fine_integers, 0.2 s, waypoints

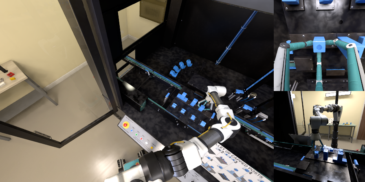R 323 -836 214, 0 0 -100, 100 1 0, 35, tips 0 -26 198, 23 12 199, -17 9 198. Base. Camera 41 -39 1277, 54 -18 -82, -33 -94 -1
32320,-83593,21427,22124,22261,38,3500,0,-2644,19841,2293,1235,19889,-1707,880,19783,0,0,0

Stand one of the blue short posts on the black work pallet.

32313,-83635,21480,22126,22255,32,1985,50,-1844,19641,1443,335,19489,-1457,630,19633,9,-1,4
